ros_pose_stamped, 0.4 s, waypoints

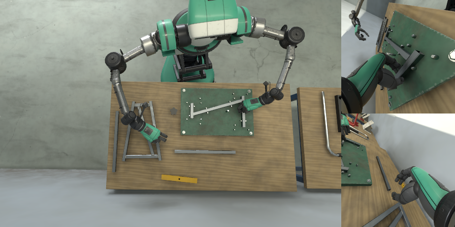R 601 -333 163, 27 32 -91, 66 62 42, 33, tips 15 24 124, 24 73 125, 6 72 125, -10 40 65, -21 39 59. L 545 205 38, 42 -15 -90, 24 97 -5, 17, tips 15 -29 124, 23 -62 126, 6 -62 126, -10 -43 56, -22 -41 51. Base. Camera 618 -287 1200, -12 3 -99, 19 98 0
right_pose: {position: {x: 0.6006, y: -0.3333, z: 0.1627}, orientation: {x: 0.383, y: 0.898, z: 0.206, w: 0.062}}
right_gripper: {position: 0.0326}
right_thumb: {thumb_x: 0.0153, thumb_y: 0.0244, thumb_z: 0.1238}
right_index: {index_x: 0.0235, index_y: 0.0725, index_z: 0.1251}
right_middle: {middle_x: 0.0059, middle_y: 0.0716, middle_z: 0.1248}
right_ring: {ring_x: -0.0098, ring_y: 0.0405, ring_z: 0.0652}
right_little: {little_x: -0.0214, little_y: 0.0394, little_z: 0.0590}
left_pose: {position: {x: 0.5449, y: 0.2047, z: 0.0380}, orientation: {x: 0.112, y: 0.968, z: -0.052, w: 0.221}}
left_gripper: {position: 0.0173}
left_thumb: {thumb_x: 0.0149, thumb_y: -0.0293, thumb_z: 0.1243}
left_index: {index_x: 0.0231, index_y: -0.0616, index_z: 0.1256}
left_middle: {middle_x: 0.0058, middle_y: -0.0615, middle_z: 0.1256}
left_ring: {ring_x: -0.0097, ring_y: -0.0426, ring_z: 0.0560}
left_little: {little_x: -0.0217, little_y: -0.0414, little_z: 0.0510}
base: {forward: 0.0000, left: 0.0000, turn_left: 0.000}

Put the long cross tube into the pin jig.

right_pose: {position: {x: 0.6443, y: -0.2589, z: 0.1522}, orientation: {x: 0.516, y: 0.830, z: 0.209, w: 0.031}}
right_gripper: {position: 0.0354}
right_thumb: {thumb_x: 0.0153, thumb_y: 0.0214, thumb_z: 0.1238}
right_index: {index_x: 0.0236, index_y: 0.0715, index_z: 0.1251}
right_middle: {middle_x: 0.0059, middle_y: 0.0727, middle_z: 0.1248}
right_ring: {ring_x: -0.0098, ring_y: 0.0405, ring_z: 0.0662}
right_little: {little_x: -0.0214, little_y: 0.0394, little_z: 0.0600}
left_pose: {position: {x: 0.5451, y: 0.2050, z: 0.0491}, orientation: {x: 0.112, y: 0.968, z: -0.051, w: 0.221}}
left_gripper: {position: 0.0300}
left_thumb: {thumb_x: 0.0147, thumb_y: -0.0207, thumb_z: 0.1243}
left_index: {index_x: 0.0222, index_y: -0.0720, index_z: 0.1256}
left_middle: {middle_x: 0.0058, middle_y: -0.0709, middle_z: 0.1254}
left_ring: {ring_x: -0.0098, ring_y: -0.0426, ring_z: 0.0590}
left_little: {little_x: -0.0217, little_y: -0.0414, little_z: 0.0530}
base: {forward: 0.0000, left: 0.0001, turn_left: 0.000}
